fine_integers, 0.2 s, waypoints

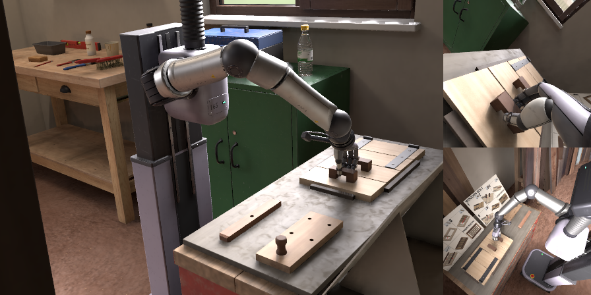R 471 115 66, -6 2 -100, -11 99 3, 19, tips 14 25 105, 17 57 105, 4 56 106, -11 55 103. Base. Camera 1074 -1046 648, -63 69 -36, 76 65 -7
47138,11495,6576,1683,-30756,-398,1928,1428,2466,10538,1674,5697,10528,369,5611,10578,-1067,5484,10255,0,0,0

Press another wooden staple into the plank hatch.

46949,11517,6750,1661,-30857,-512,2229,1411,2245,10550,1683,5903,10549,348,5848,10609,-1059,5768,10264,-29,-19,-1
